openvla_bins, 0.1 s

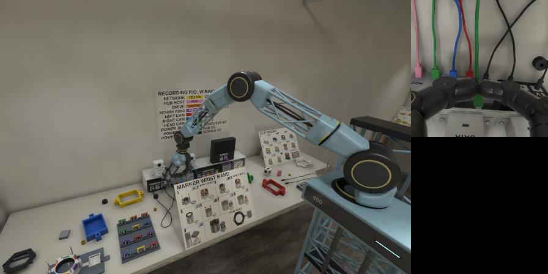R -162 243 1229, -15 89 44, -83 13 -54, 0, tips 0 -14 158, 30 105 172, 0 8 160, -30 95 176. Base. Camera 1636, 5 -92 -39

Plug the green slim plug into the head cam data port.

127 126 134 129 132 129 1 128 128 128 128 128 128 128 128 128 128 128 128 128 128 128
